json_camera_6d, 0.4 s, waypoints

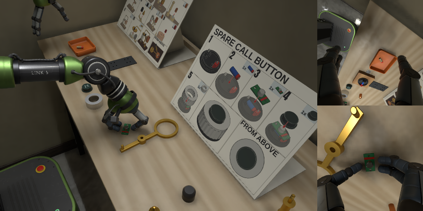R -104 75 917, 0 73 68, -99 -10 11, 31, tips 0 -25 130, 12 24 130, -12 24 131. L -440 -333 1183, -1 73 68, 60 -54 59, 126, tips 0 75 145, 12 -74 147, -12 -74 147. Base. Camera 683, 0 -73 -68
{"right": {"position": [-0.104, 0.075, 0.917], "rotation": [-0.147, 0.672, -0.726, -0.989, -0.101, 0.106], "gripper": 0.031, "thumb": [0.000, -0.025, 0.130], "index": [0.012, 0.024, 0.130], "middle": [-0.012, 0.024, 0.131]}, "left": {"position": [-0.440, -0.333, 1.183], "rotation": [-0.798, -0.414, 0.439, 0.603, -0.540, 0.587], "gripper": 0.126, "thumb": [0.000, 0.075, 0.145], "index": [0.012, -0.074, 0.147], "middle": [-0.012, -0.074, 0.147]}, "base": [0.000, 0.000, 0.000]}

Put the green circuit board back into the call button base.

{"right": {"position": [-0.104, 0.076, 0.918], "rotation": [-0.147, 0.672, -0.726, -0.989, -0.102, 0.105], "gripper": 0.018, "thumb": [0.000, -0.018, 0.130], "index": [0.012, 0.016, 0.130], "middle": [-0.012, 0.016, 0.131]}, "left": {"position": [-0.440, -0.333, 1.183], "rotation": [-0.798, -0.414, 0.439, 0.603, -0.540, 0.587], "gripper": 0.126, "thumb": [0.000, 0.074, 0.145], "index": [0.012, -0.074, 0.147], "middle": [-0.012, -0.074, 0.147]}, "base": [0.000, 0.000, 0.000]}
